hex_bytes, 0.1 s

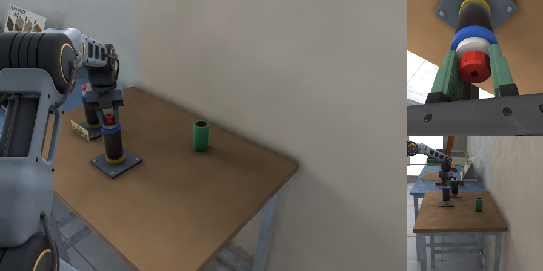R -265 493 797, 0 100 0, 98 0 19, 32. Base. Camera 662, 2 57 82, 100 -3 0

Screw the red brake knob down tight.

800800800800801AB5FFF800800800
